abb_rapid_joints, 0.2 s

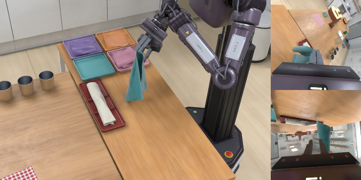R joints -34 43 -27 123 4 -4 17, 370 -80 154, 74 57 -34, -61 79 0, 22. L joints 28 26 -51 132 -20 -107 -54, 459 66 335, 74 15 -65, 59 -62 53, 2. Torso joints 790. Base. Camera 1067 1300 1339, -33 -67 -67, -91 42 3
T_ROB_R: MoveAbsJ [-33.7,42.6,-27.1,122.9,4.0,-4.0,16.5], vmax, fine, tool0;
T_ROB_R: g_MoveTo 21.5;
T_ROB_L: MoveAbsJ [28.0,26.0,-50.9,132.0,-19.5,-107.1,-53.9], vmax, fine, tool0;
T_ROB_L: g_MoveTo 2.0;
Set_torso [789.7];
Set_base [0.0,0.0,0.0];

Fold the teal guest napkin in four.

T_ROB_L: MoveAbsJ [28.9,28.1,-52.2,133.3,-22.7,-105.4,-57.0], vmax, fine, tool0;
T_ROB_L: g_MoveTo 3.9;
Set_base [-0.1,0.0,0.0];
